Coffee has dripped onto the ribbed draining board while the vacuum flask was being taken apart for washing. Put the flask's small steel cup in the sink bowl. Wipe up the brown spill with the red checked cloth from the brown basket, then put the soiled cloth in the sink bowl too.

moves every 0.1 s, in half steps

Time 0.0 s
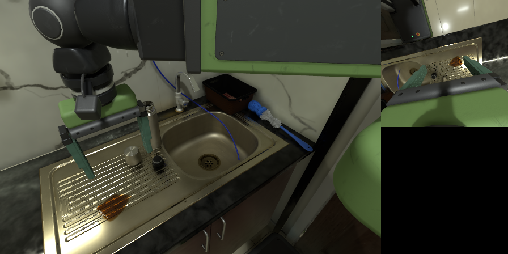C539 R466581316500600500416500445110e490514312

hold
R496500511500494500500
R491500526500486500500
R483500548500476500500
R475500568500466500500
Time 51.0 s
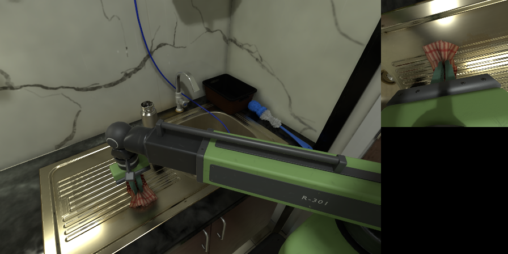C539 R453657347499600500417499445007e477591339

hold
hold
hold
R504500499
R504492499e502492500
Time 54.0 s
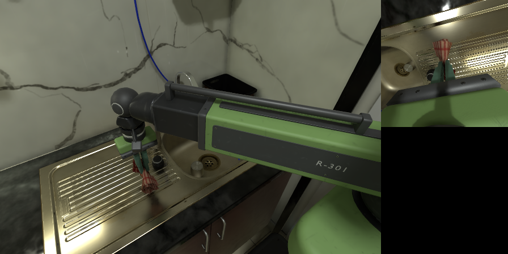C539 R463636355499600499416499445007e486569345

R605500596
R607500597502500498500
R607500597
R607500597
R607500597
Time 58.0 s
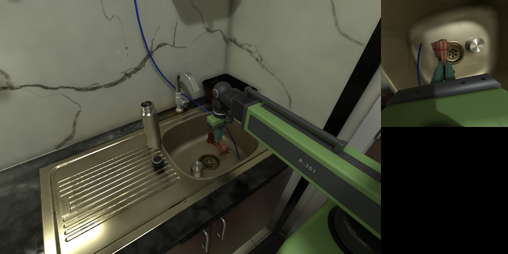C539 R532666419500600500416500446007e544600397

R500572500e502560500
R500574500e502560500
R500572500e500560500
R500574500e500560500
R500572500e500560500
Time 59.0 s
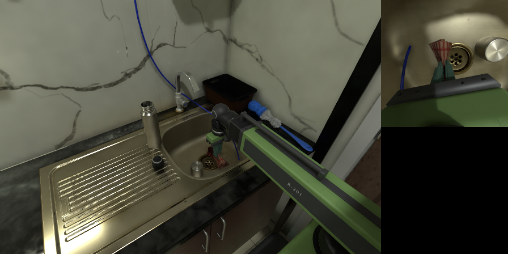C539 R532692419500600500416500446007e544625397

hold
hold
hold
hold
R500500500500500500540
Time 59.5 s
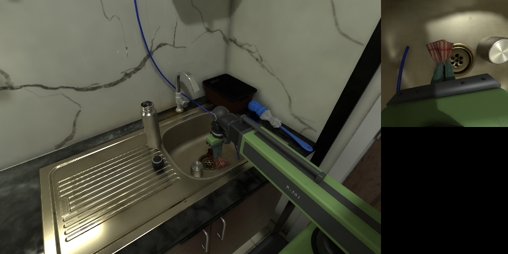C539 R532694419500600500416500446007e544627397

R500500500500500500540
R500500500500500500540
R500500500500500500533
hold
hold
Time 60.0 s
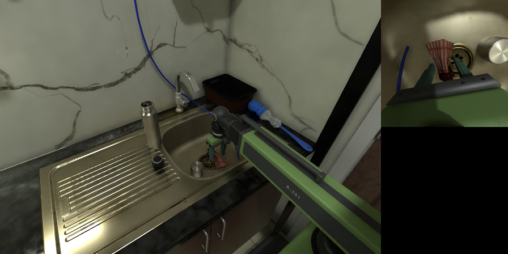C539 R532694419500600500416500446059e544627397

hold
hold
R500498500
R500490500e500490500
R500478500e500478500
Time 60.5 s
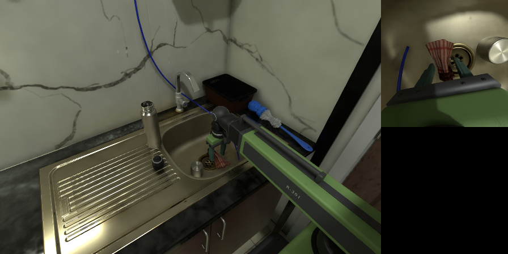C539 R532694419500600500416500446059e544627397

R500462500e500462500
R500448500e500452500
R500436500e500444500
R500428500e500440500
R500426500e500440500
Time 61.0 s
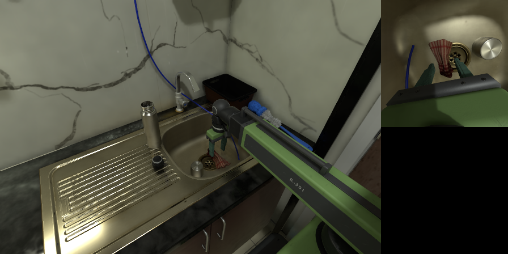C539 R532685419500600500416500446059e544618397

R500426502e500440500
R500426502e500440500
R500428500e500440500
R500426500e500440500
R500426500e500440500
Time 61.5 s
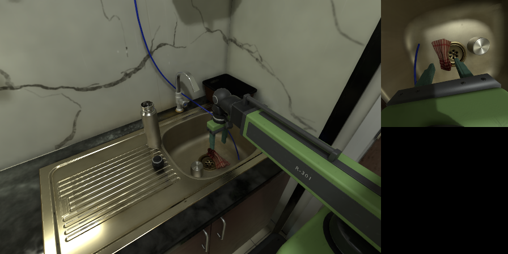C539 R532672419500600500416500446059e545605397

R500428500e500440500
R500428500e500440500
R500428500e500440500
R500426500e500440500
R498428500e500440500
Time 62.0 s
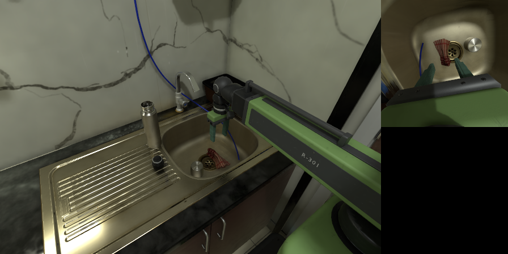C539 R532660419500600500416500446059e545593397

R498428500e500440500
R500432500e500440500
R500440500e500440500
R500454500e502454500
R500472500e500472500
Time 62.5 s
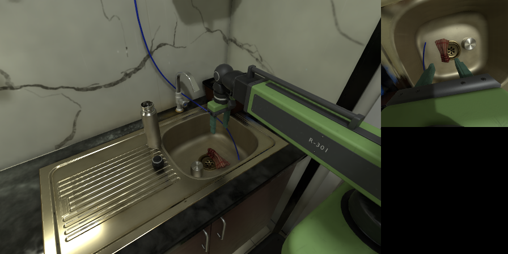C539 R532649419500600500416500446059e544581397

hold
hold
hold
hold
hold
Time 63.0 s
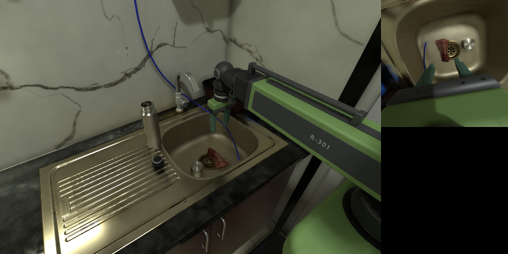C539 R532646419500600500416500446059e544579397

hold
hold
hold
hold
hold
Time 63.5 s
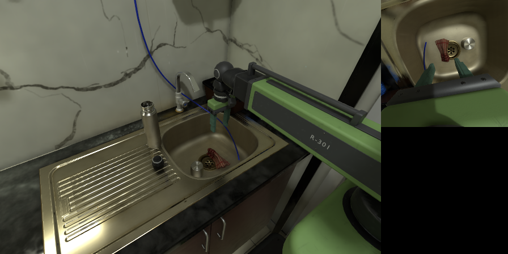C539 R532646419500600500416500446059e544579397

hold
hold
hold
hold
hold
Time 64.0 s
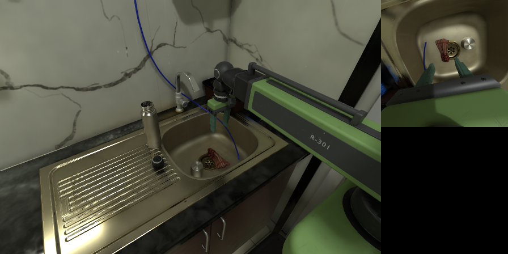C539 R532646419500600500416500446059e544579397

done
